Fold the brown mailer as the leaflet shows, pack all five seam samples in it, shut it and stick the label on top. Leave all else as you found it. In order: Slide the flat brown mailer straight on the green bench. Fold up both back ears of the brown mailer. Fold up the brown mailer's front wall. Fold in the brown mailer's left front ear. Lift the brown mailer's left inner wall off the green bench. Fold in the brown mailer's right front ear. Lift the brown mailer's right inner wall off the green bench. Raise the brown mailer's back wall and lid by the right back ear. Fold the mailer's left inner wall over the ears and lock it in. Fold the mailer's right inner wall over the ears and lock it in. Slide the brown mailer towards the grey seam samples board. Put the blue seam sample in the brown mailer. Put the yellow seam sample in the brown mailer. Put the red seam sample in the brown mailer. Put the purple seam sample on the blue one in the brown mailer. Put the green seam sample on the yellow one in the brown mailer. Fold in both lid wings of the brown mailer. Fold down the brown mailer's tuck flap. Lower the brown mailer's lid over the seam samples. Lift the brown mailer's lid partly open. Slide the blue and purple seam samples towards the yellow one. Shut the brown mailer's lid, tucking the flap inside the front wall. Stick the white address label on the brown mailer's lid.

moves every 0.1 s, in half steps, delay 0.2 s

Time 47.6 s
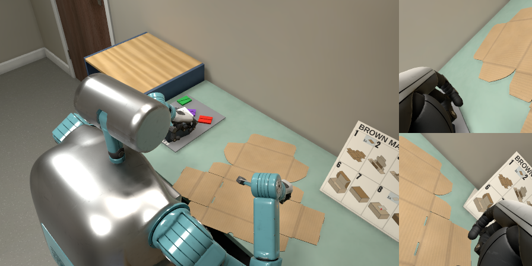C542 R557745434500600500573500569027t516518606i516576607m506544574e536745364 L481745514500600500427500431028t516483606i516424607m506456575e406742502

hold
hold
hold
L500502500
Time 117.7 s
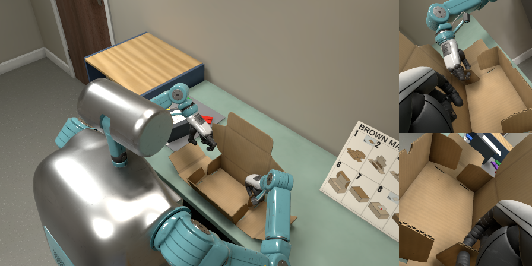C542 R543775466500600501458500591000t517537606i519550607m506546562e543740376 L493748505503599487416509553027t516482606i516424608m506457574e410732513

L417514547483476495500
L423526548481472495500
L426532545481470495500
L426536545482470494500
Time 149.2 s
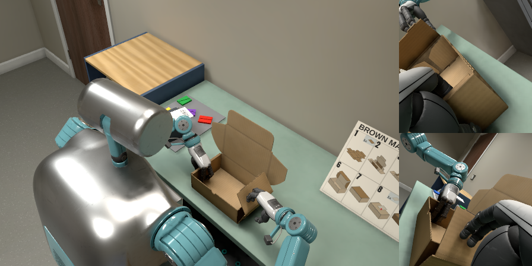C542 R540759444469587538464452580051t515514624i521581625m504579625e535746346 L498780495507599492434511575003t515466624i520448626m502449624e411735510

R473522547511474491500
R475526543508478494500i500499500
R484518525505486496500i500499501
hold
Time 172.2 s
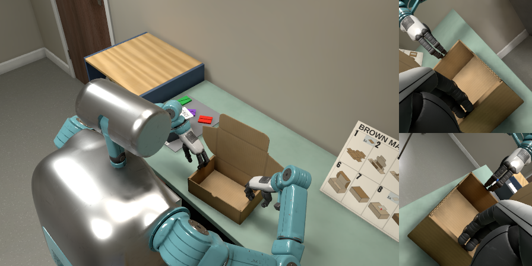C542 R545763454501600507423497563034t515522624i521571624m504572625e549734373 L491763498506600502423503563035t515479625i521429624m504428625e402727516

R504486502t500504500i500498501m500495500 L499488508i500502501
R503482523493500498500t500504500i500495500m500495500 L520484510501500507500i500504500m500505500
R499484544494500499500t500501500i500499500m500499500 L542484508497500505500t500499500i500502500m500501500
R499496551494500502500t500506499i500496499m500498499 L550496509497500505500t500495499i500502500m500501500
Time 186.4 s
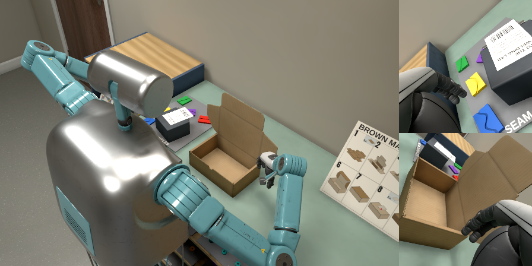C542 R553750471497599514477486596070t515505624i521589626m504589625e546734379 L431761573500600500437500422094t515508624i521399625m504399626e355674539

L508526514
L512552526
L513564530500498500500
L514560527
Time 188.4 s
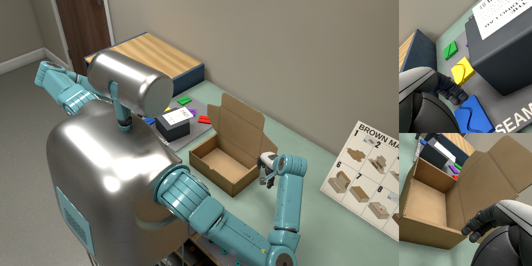C542 R553750471497599514477486596070t515505624i521589626m504589625e546734379 L435781580501600502437502422077t515497624i521408625m504402625e359696543

Lt500495500m500506500
Lt500495500i500505500
Lt500495500i501505500m500506500
Lm500506501
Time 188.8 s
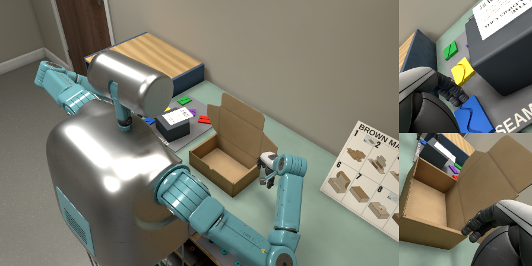C542 R553750471497599514477486596070t515505624i521589626m504589625e546734379 L435781580501600502437502422067t515491624i521411625m504407625e359696543

Lt500496500i500505500
Lt500496500i500506500m500505500
Li500505500
Lt500501500i500500501m500505500
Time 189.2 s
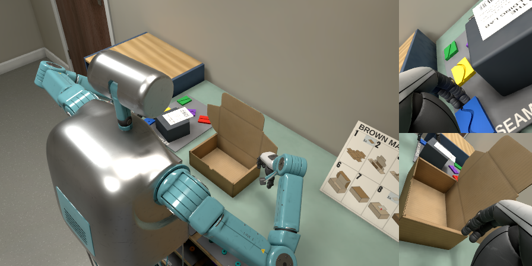C542 R553750471497599514477486596070t515505624i521589626m504589625e546734379 L435781580501600502437502422061t515488624i521415625m504409625e359696543

Lm500505500
Lm500505500
Li500498499m500505500
Lt500498500i500499499m501500500
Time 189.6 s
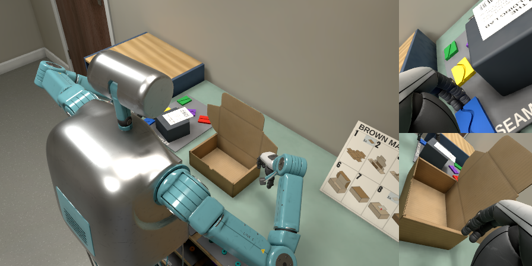C542 R553750471497599514477486596070t515505624i521589626m504589625e546734379 L435781580501600502438502422059t515489624i521415626m504416625e359696543

Lt500492500i500502500m501500500
Lt500487499i500506500m500502500
Lt500486499i500508500m500503500
Lt500487499i500510500m500506500
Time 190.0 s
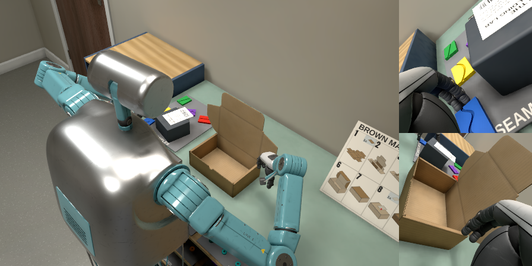C542 R553750471497599514477486596070t515505624i521589626m504589625e546734379 L435781579501600502438502422057t515487624i521415625m504415625e359696543

Lm500507500
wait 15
L498504497
L498494497
L498476497
L500442500
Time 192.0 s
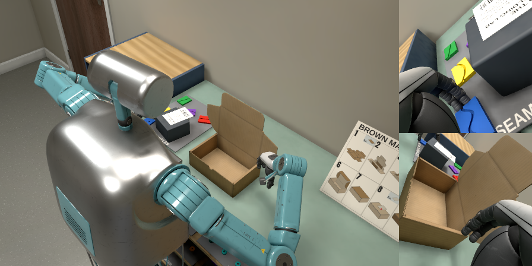C542 R553750471497599514477486596070t515505624i521589626m504589625e546734379 L435781579501600501438502422055t515487625i521417626m504416625e359695543

L500416500t501486498m500506499
L500406500
L500412500
L500446500
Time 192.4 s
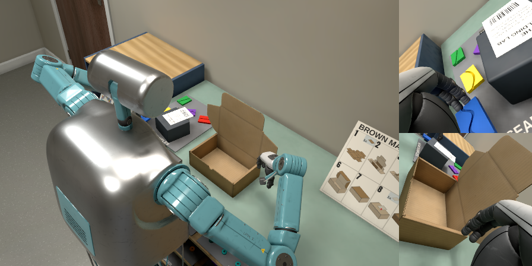C542 R553750471497599514477486596070t515505624i521589626m504589625e546734379 L435767579500600501438501422055t515487625i521417626m504416625e357683541

L500480500
hold
hold
L538500473500502500500
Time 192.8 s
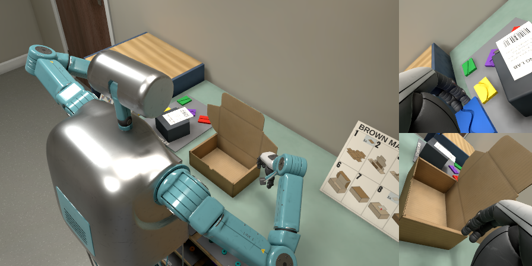C542 R553750471497599514477486596070t515505624i521589626m504589625e546734379 L434757579500600501438501422055t515487624i521417626m504416625e356678540

L575498447500504500500
L591496437500504500500
L591496437500504500500e554622524
L591496437500504500500e573618522
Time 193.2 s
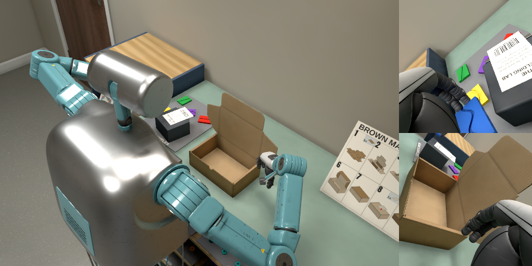C542 R553750471497599514477486596070t515505624i521589626m504589625e546734379 L445757572500600501436501423055t516487624i521417626m504416625e360693544

L592496436500506500500
L589498436498506501500
L589498436
L588498434500504500500
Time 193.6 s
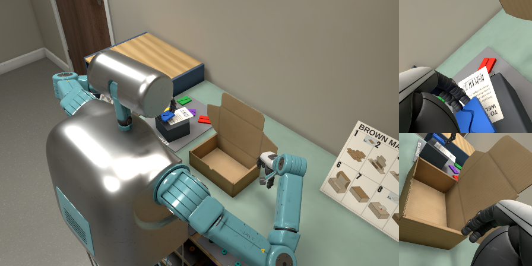C542 R553750471497599513477486596070t515505624i521589626m504589625e546734379 L464756558500600500434500425055t516487624i521417626m504416625e378717548

L587498433500506500500
L582498429500506500500
L579498426500504500500e609530484
L580498423500504500500e607522478
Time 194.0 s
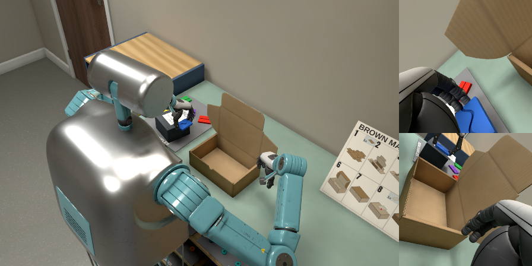C542 R553750471497599513477486596070t515505624i521589626m504589625e546734379 L483756544500600500431500427055t516487624i521417626m504416625e402730546

L580498423500504500500e605520472
L578500424500506500500e600516466
L577500423e595508459
L577498423499504498500e591502454
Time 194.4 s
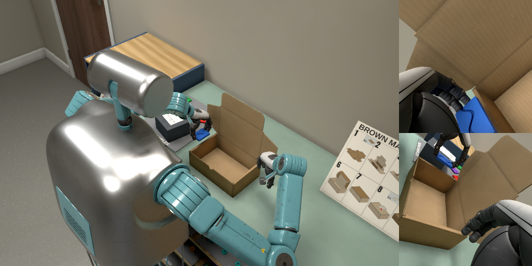C542 R553750471497599513477486596070t515505624i521589626m504589625e546734379 L500756527499600500429500430055t516487624i521417626m504416625e425734540

L577498423500504497500e587494453
L578498424502506499500e586478461
L576500426e581472457
L567512433499504498500e564486453
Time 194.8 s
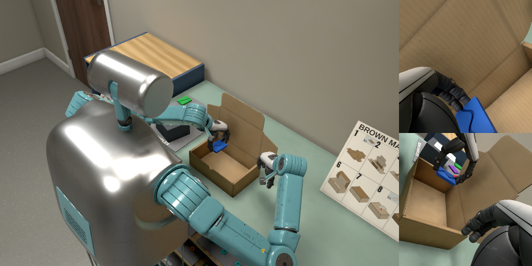C542 R553750471497599513477486596070t515505624i521589626m504589625e546734379 L517755511500600500427500432055t516487624i521417626m504416625e444732531

L555528444e543500454
L533556467499502498500e513516467
L513582487e488528481
L502592499
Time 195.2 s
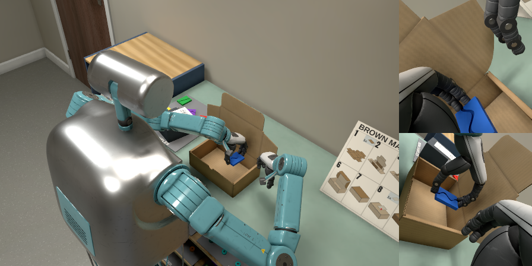C542 R553750471497599513477486596070t515505624i521589626m504589625e546734379 L531759497500600500425500434055t516487624i521417626m504416625e454731522

L498586501
L500566500
L498542501
L498520501
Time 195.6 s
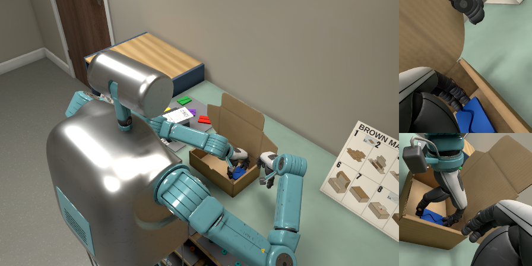C542 R553750471497599514477486596070t515505624i521589626m504589625e546734379 L532778497500600500425500434055t516487624i521417626m504416625e450737519

hold
L500500500
hold
Lt500490499i500506500m500505499
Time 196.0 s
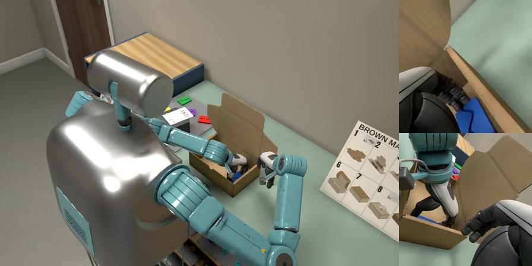C542 R553750471497599514477486596070t515505624i521589626m504589625e546734379 L532782497500600500425500434055t516487624i521417626m504416625e450738518

Lt500497500i500502500m500502500
Lt500501500i500499500m500499500
L500498500t500501500
Lt500501500i500498500m500498500
Lt500502500i500497500m500497500
Lt500507500i500494500m500494500
Lt500512500i500489500m500490500
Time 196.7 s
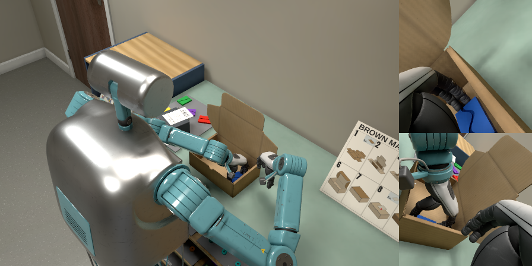C542 R553750471497599514477486596070t515505624i521589626m504589625e546734379 L532782497500600500425500434060t515489624i521414626m504414625e450738518

Lt500516500i500485500m500486500
Lt500513500
Li500496500
hold
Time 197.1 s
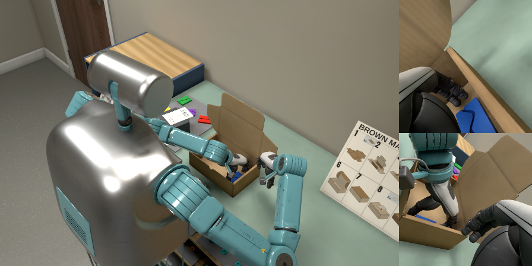C542 R553750471497599514477486596070t515505624i521589626m504589625e546734379 L532781497500600500425500434091t515506625i522399625m504400626e450738518

hold
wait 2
L502498499
L502490499
L499454498
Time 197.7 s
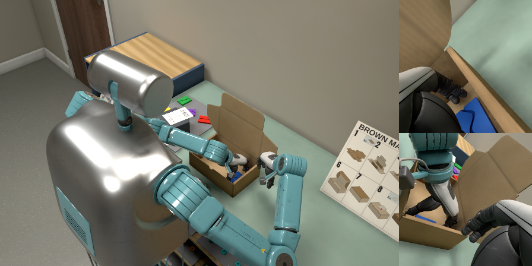C542 R553750471497599514477486596070t515505624i521589626m504589625e546734379 L532781497500600500425500434094t515508624i522399626m504399625e450738518

L496416498e518472517
L493400501e520464520
L488406507e516466521
L471432528
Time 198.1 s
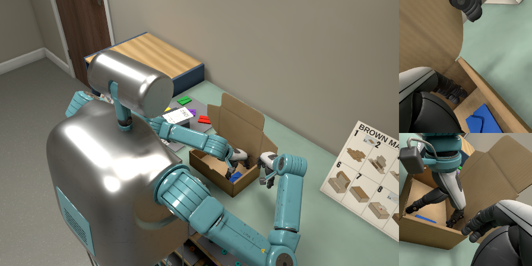C542 R553750471497599514477486596070t515505624i521589626m504589625e546734379 L531769496501600500425501434094t515508624i522399626m504399625e453733521

L451460548
L436482565
L428494574
L425500576
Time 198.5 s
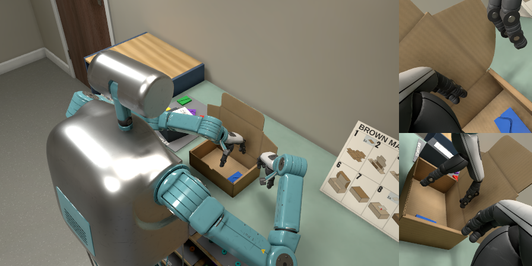C542 R553750471497599514477486596070t515505624i521589626m504589625e546734379 L523756504501600500425501434094t515508624i522399626m504399625e446732530

L425500576e412494556
L425502576
L425500576
L423500577
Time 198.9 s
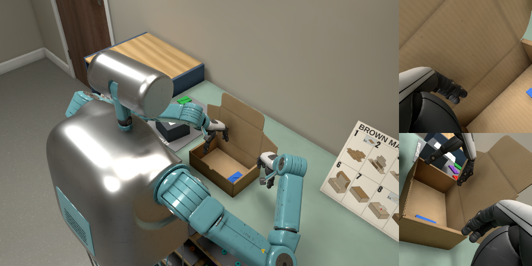C542 R553750471497599514477486596070t515505624i521589626m504589625e546734379 L507756520501600500425501434094t515508624i522399626m504399625e426731542

L424500579
L426500578e394464527
L426500578
L427500579500496500500
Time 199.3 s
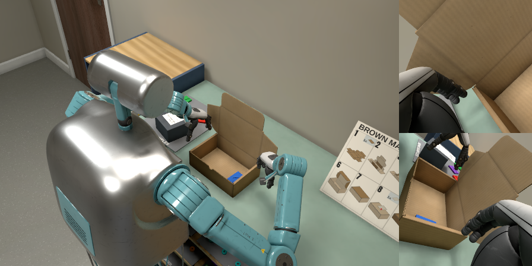C542 R553750471497599514477486596070t515505624i521589626m504589625e546734379 L491756537500600500425500434094t515508624i522399626m504399625e403726549

L429502581500494500500
L431500581500492500500
L433500583500490500500
L432500586500490500500
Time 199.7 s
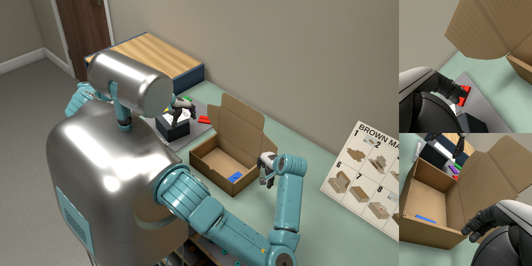C542 R553750471497599514477486596070t515505624i521589626m504589625e545734379 L475756554500600500427500432094t515508624i522399626m504399625e382716550

L432500586500492500500
L433502583500492500500
L437504582503490500500
L455516576503492500500
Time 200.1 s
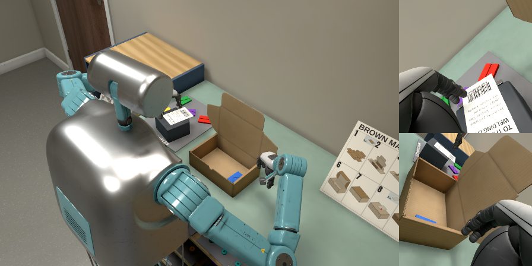C542 R553750471497599514477486596070t515505624i521589626m504589625e545734379 L460756572500600500431500427094t515508624i522399626m504399625e369704548

L473526564500494500500
L488522537
hold
hold
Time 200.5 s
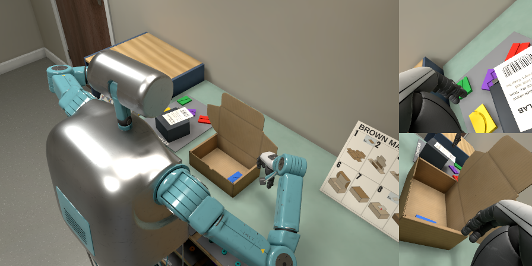C542 R553750471497599514477486596070t515505624i521589626m504589625e545734379 L452760587500600500435500424094t515508624i522399626m504399625e366702547

hold
hold
hold
L512530521t500495500i500502500m500505500
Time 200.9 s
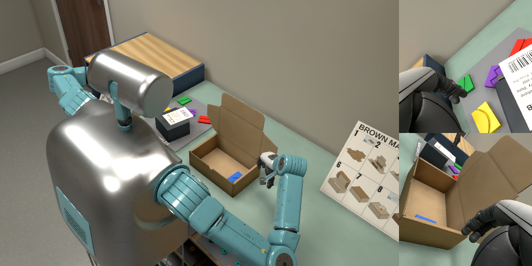C542 R553750471497599514477486596070t515505624i521589626m504589625e545734379 L451760588500600500435501424094t515508624i522399626m504399625e366702547

L523560546500502500500e539544511
L527572555i500502499
L526568550502502499500t500496500i500503499m500505500
L517556532t500495500m500505500
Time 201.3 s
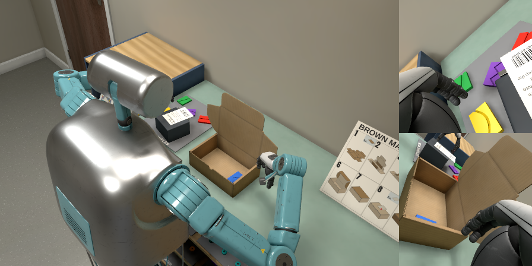C542 R553750471497599513477486596070t515505624i521589626m504589625e546734379 L455770595500600500435500424085t515503624i521402626m504403625e373710548

L505544514t500495500i500505500m500505500
L501538504t500496500i500506500m500505500
L501534502t500496500i500506500m500505500
L500522500t500496500i500505500m500505500
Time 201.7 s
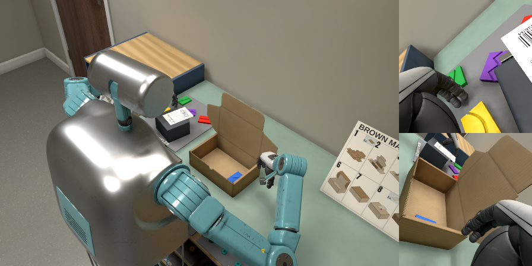C542 R553750471497599514477486596070t515505624i521589626m504589625e546734379 L458781600501600500434501425074t515498624i521408625m504409625e378716548

Lt500494500i500506500m500505500
Li500506500
Lt500493500i500505500
Li500505500m500505500
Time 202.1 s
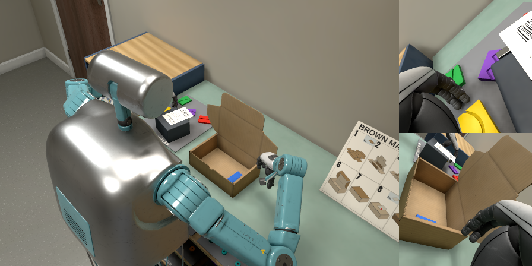C542 R553750471497599514477486596070t515505624i521589626m504589625e546734379 L458781600501600501434502425072t515500624i521414625m504412625e379717548

Li500506500
Lt500492500m500505500
Lm500505500
L496522498i500505500
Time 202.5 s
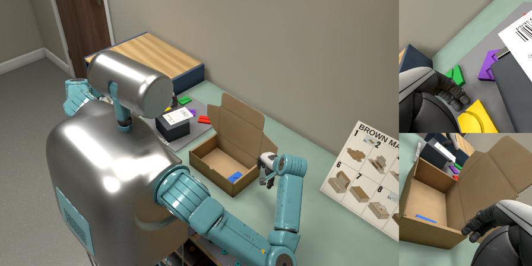C542 R553750471497599514477486596070t515505624i521589626m504589625e546734379 L458781600501600501434501425067t515499624i521417625m504416625e379717548

Lt500492500i500505500m500504500
Lt500492501m500504501
Li500505500m500504501
Li500505500m500504500
L496520498i500505500m500505500
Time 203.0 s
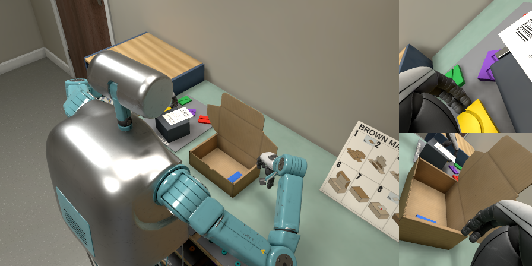C542 R553750471497599514477486596070t515505624i521589626m504589625e546734379 L458781600501600501434501425063t515497624i521419625m504420625e379717548

L496508498t500493500i500505500
L496486498t500498500m500504500
L497448500i500505500m500499500
L500410500t500494501i500501500m500501500
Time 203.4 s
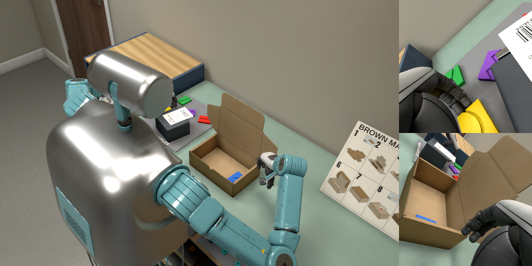C542 R553750471497599514477486596070t515505624i521589626m504589625e546734379 L458781600501600500434501425057t515495624i521423625m504423625e378716548

L499398498t501487500i500503499m500502499
L500404500t501482500i500506499m501504499
L500442500t501485499i499508499m501505499
L500480500i499509499m500506499
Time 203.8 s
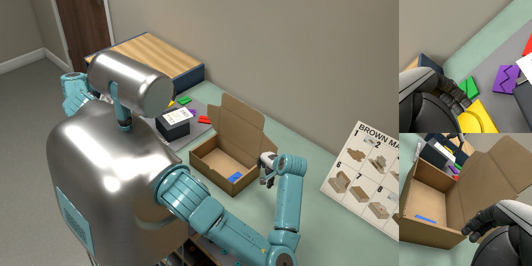C542 R553750471497599514477486596070t515505624i521589626m504589625e546734379 L457762600501600501434501425056t515494625i521423625m504423625e375708550

hold
Lm500506499
L502500493
L518500458
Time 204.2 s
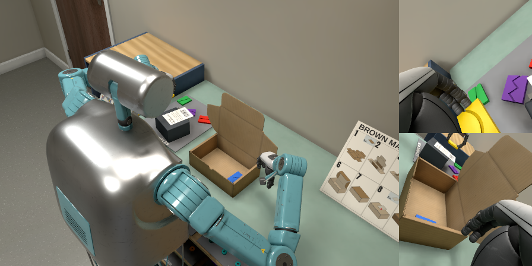C542 R553750471497599514477486596070t515505624i521589626m504589625e546734379 L457757600501600501434501425055t515493624i521423625m504423625e375708550

L536498422500502500500
L544498403498504501500
L545498402
L544498403498502501500e526520505
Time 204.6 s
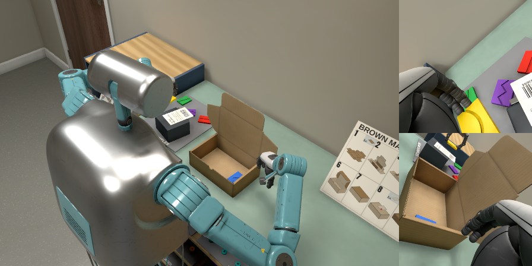C542 R553750471497599514477486596070t515505624i521589626m504589625e546734379 L463757588501600501433501425055t515493624i521423625m504423625e376709550

L544496403500504500500
L544496403500504500500
L545498402
L548498405498502501500
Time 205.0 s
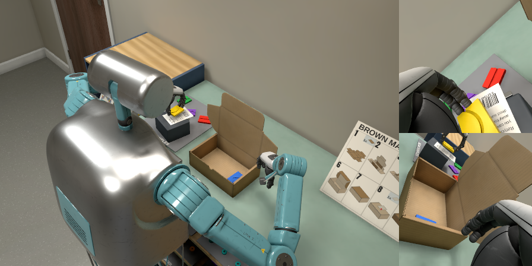C542 R553750471497599514477486596070t515505624i521589626m504589625e546734379 L472756567501600501432501427055t515493624i521423625m504423625e383715551

L552498407498504501500
L558498412498504501500
L565498417498506501500e595532489
L571498422500506500500e602526484
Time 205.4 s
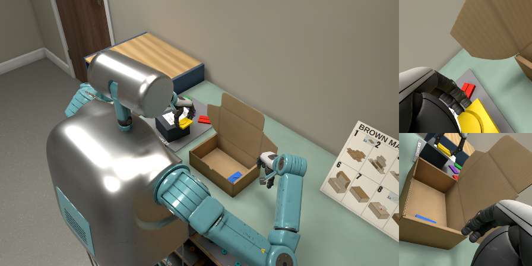C542 R553750471497599513477486596070t515505624i521589626m504589625e546734379 L483756547500600500430500428055t515493624i521423625m504423625e399725549

L576498426500504500500t499486500i500509499e603524476
L576500426500504500500e604520467
L576498426500506500500e599512464
L576498426500506500500e595508459
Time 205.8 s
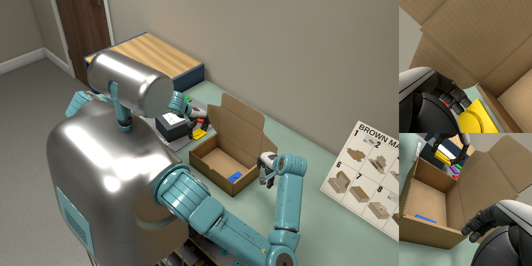C542 R553750471497599513477486596070t515505624i521589626m504589625e546734379 L498755530500600500428500430055t515494624i521424625m504423625e421730545

L575500427500504500500e588504454
L564514435499504498500e570506456
L552532450e543510461
L529560472t502485499i500508499e512520473
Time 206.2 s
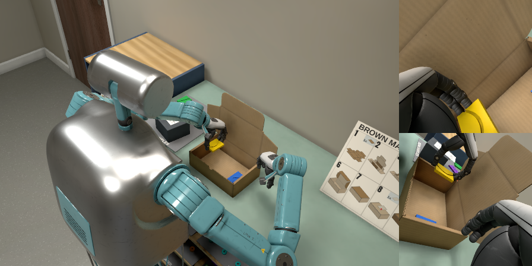C542 R553750471497599513477486596070t515505624i521589626m504589625e546734379 L515756514499600500426499433055t514494625i521424625m504423625e440731535

L511582489
L500590497500502500500
L498582501
L498562501
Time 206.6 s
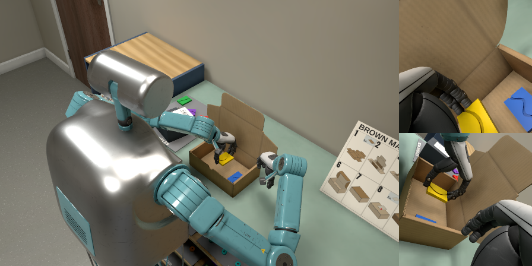C542 R553750471497599514477486596070t515505624i521589626m504589625e546734379 L520770508499600500425499434055t515494624i521424626m504423625e440737530

L500540500
L500520500
hold
hold
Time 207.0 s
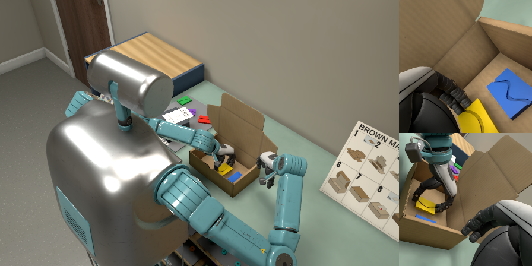C542 R553750471497599514477486596070t515505624i521589626m504589625e546734379 L520782508499600500425499434055t515493624i521424626m504423625e438740528

Lt500489500i500506499m500504499
Lt500496500i500502500m500501500
Lt500501500i500499500m500499500
Lt500501500m500499500
Lt500502500i500498500m500498500
Lt500502500i500497500m500497500
Lt500505500i500492500m500492500
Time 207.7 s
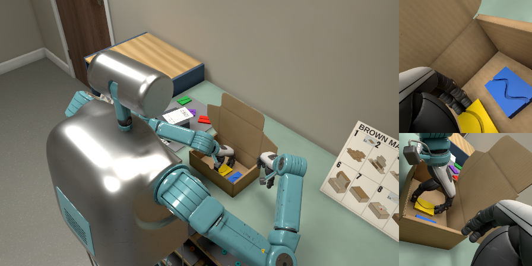C542 R553750471497599514477486596070t515505624i521589626m504589625e546734379 L520782508500600500425500434059t515496624i522422626m504422625e437740528

Lt500507500i500483499m500486500
Lt500504500m500486499
Lt501500500i499493500m500488500
Lt500497500m500494499
